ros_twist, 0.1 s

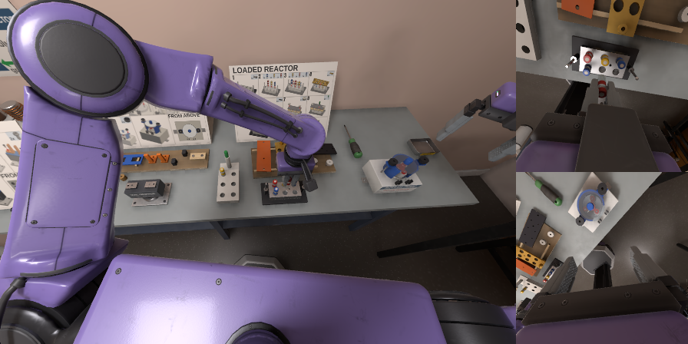R 424 -452 311, 0 0 -100, -50 -87 0, 94. L 394 -69 128, 0 0 -100, 15 -99 0, 16. Base. Head 5 59. Camera 118 6 620, 52 5 -85, 9 -100 0

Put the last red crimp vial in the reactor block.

right_twist: {linear: {x: 0.000, y: 0.000, z: 0.000}, angular: {x: 0.00, y: 0.00, z: 0.00}}
right_gripper: {position: 0.094}
left_twist: {linear: {x: -0.005, y: 0.000, z: -0.078}, angular: {x: 0.00, y: 0.00, z: 0.00}}
left_gripper: {position: 0.012}
cmd_vel: {linear: {x: 0.000, y: 0.000}, angular: {z: 0.00}}
head: {pan: 0.00, tilt: 0.00}
